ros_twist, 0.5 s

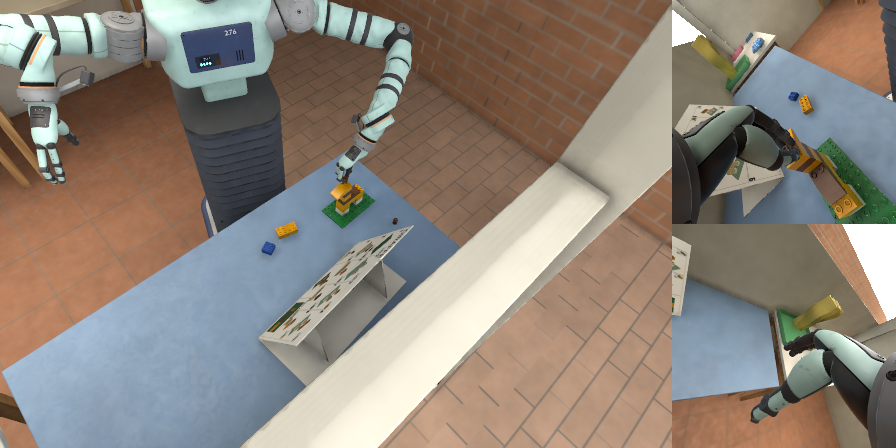R 449 -380 485, 0 0 -100, 94 -34 0, 81, tips 13 -10 103, 18 89 104, 3 89 105. L 426 255 164, 0 0 -100, -41 91 0, 7, tips 13 -30 104, 18 -47 105, 4 -51 105. Camera 1169 -124 1156, -50 24 -83, 36 93 6

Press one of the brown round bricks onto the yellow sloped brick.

right_twist: {linear: {x: -0.001, y: 0.000, z: 0.000}, angular: {x: 0.00, y: 0.00, z: 0.00}}
right_gripper: {position: 0.081}
right_thumb: {thumb_x: 0.000, thumb_y: 0.000, thumb_z: 0.000}
right_index: {index_x: 0.000, index_y: 0.000, index_z: 0.000}
right_middle: {middle_x: 0.000, middle_y: 0.000, middle_z: 0.000}
left_twist: {linear: {x: 0.000, y: -0.001, z: -0.010}, angular: {x: 0.00, y: 0.00, z: 0.00}}
left_gripper: {position: 0.000}
left_thumb: {thumb_x: 0.000, thumb_y: 0.000, thumb_z: 0.000}
left_index: {index_x: 0.000, index_y: 0.000, index_z: 0.000}
left_middle: {middle_x: -0.001, middle_y: 0.003, middle_z: -0.001}
